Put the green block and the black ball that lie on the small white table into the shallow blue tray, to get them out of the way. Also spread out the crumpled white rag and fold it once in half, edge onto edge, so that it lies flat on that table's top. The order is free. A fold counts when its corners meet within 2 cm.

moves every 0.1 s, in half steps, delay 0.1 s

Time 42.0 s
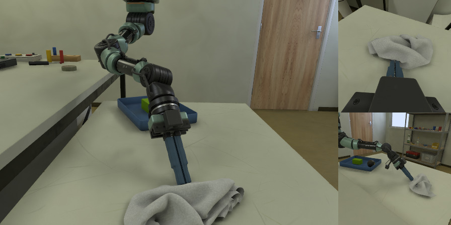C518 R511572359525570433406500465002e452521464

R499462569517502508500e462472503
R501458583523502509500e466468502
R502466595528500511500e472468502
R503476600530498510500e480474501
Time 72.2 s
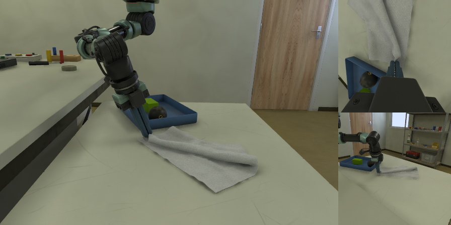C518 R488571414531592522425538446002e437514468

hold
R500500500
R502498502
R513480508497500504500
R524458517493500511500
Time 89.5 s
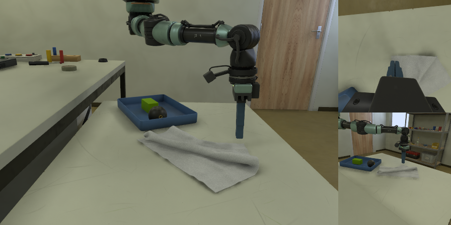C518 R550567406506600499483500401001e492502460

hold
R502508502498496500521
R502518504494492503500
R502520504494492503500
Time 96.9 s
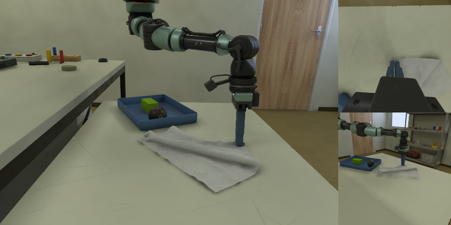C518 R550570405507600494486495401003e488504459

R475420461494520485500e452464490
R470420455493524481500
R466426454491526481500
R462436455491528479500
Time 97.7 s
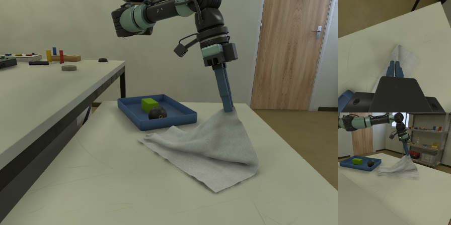C518 R535542386529592475448493415003e466497457

R475504449491528479500e468514504
R481520446489530479500
R483532444489530479500
R485546444491528479500
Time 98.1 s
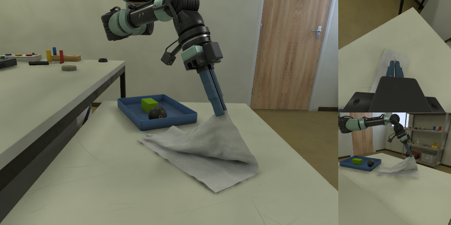C518 R529544374537584461430498429003e460502458

R487558445491526479500
R492572451491524481500
R497578458492520485500
R504570471495514491500
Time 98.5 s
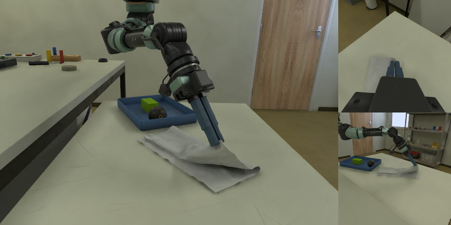C518 R527556364540577450419504442003e461510459

R508552483497508494500
R507528491
R502508498498502500500
hold
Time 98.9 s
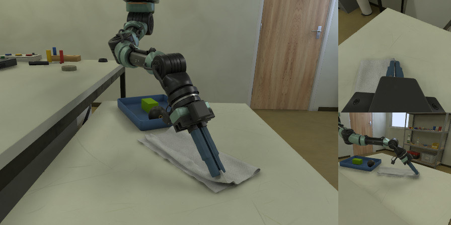C518 R528567359540573445415507448003e466516460

R500500500
hold
hold
hold
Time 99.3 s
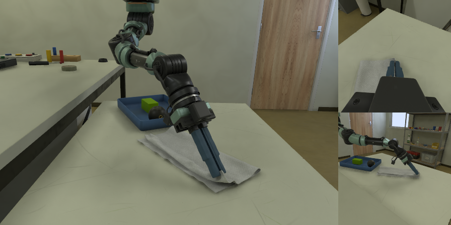C518 R528567359540573445415507448003e466516460

R510486513508500503500e505478493
R520472530517502508500
R530462543524504511500
R535458552530504514500
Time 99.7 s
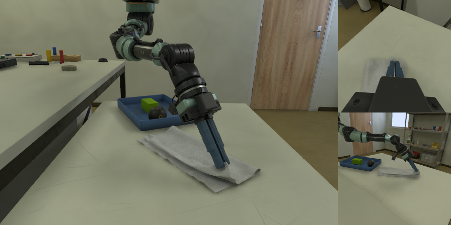C518 R531563363536579451414508449003e467512459

R542462559528504515500
R546472563522502515500
R549482564520502516500
R546486561518502514500
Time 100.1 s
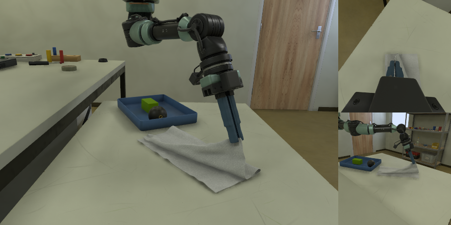C518 R542555378524592468412507454003e480502458

R525482535511500507500
R499476504505498495500
R475478475500496486500
R462486457494494483500
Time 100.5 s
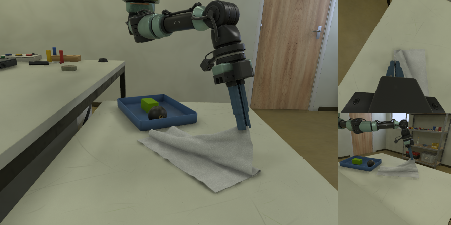C518 R543551380526593473412511453003e481500458

R459506447489492477500
R460524441482492472500
R465540444478492473500e446546505
R474544455478490473500
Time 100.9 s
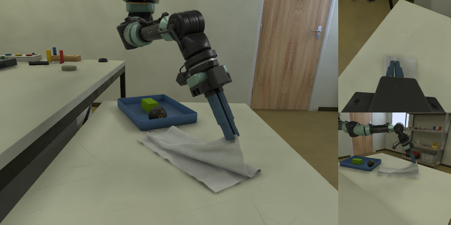C518 R534555368545582465419521446003e471507458

R479548462477492475500
R484550468475494477500
R487540477478496483500
R490528485485498490500
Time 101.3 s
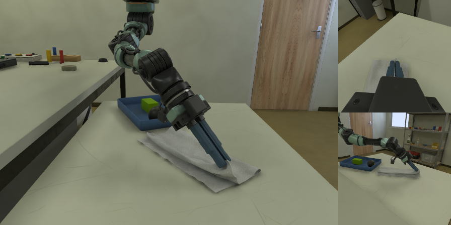C518 R530565362559566454426524438003e465519461

R497514492491498495500
hold
hold
hold
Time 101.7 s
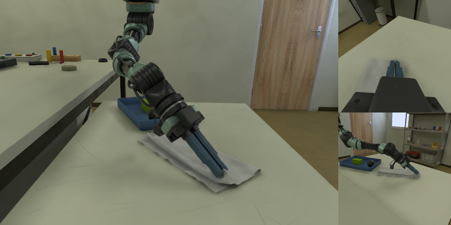C518 R530567361561563452427523436003e465521462

R507492511507502505500
R515484520512502513500
R520476530519502520500
R525472537523504523500
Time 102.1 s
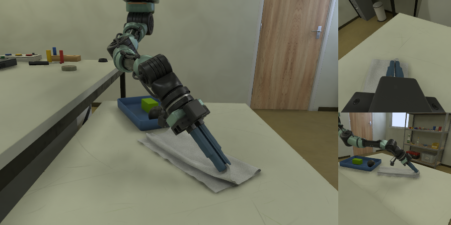C518 R532565364556570456424522438003e465519461

R527472541523506525500
R530476545522506527500
R537478552520506528500
R539480555515506526500
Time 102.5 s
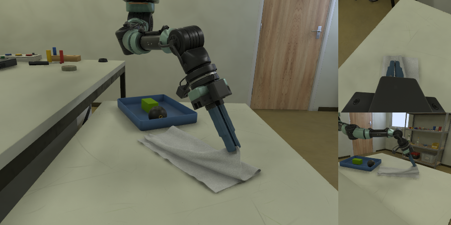C518 R540558375537587468417515446003e475507458

R525474537510506519500
R504472512506504511500
R479484479498500498500
R466504454488496487500e467506498
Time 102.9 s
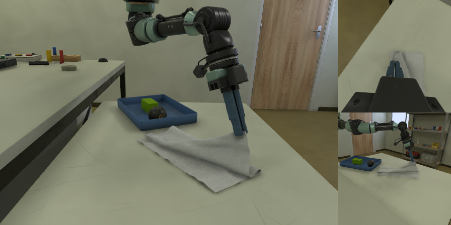C518 R542553379528592471415510449003e480502458

R460528443482498484500
R467544446478500485500
R474554455479500491500
R477558465481504496500
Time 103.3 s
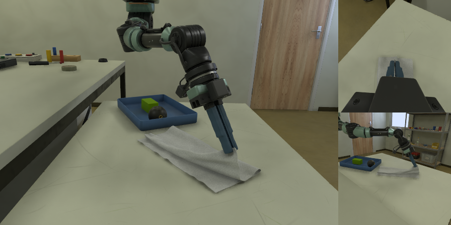C518 R534562366538583458417511446003e472509458

R485550478488506504500
R493536489493508507525
R497518494
R500506498498502502500
